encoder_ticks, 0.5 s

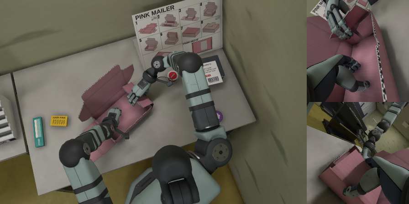R joints 116 22 -12 88 -62 -37 -84, 456 -195 874, -2 27 -96, -6 96 27, 64, tips 12 -2 104, 18 76 105, 3 73 105, -11 72 102. L joints 117 -12 26 101 -1 17 -32, 461 -68 815, 1 0 -100, -65 76 -1, 45, tips 13 -10 104, 18 -68 105, 3 -68 105, -10 -69 102. Torso joints 711. Base. Camera 75 55 2143, 24 -22 -95, -66 -75 0
3366,2303,1916,3048,1337,1630,1098,64,12,-2,104,18,76,105,3,73,105,-11,72,102,3379,1906,2346,3200,2039,2237,1686,45,13,-10,104,18,-68,105,3,-68,105,-10,-69,102,711,0,0,2048

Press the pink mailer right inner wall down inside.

3378,2313,1916,3045,1329,1611,1111,32,13,21,104,18,66,105,3,69,105,-11,69,102,3359,1905,2338,3195,2033,2249,1676,30,14,-16,105,18,-68,105,4,-65,106,-10,-68,102,710,0,0,2048
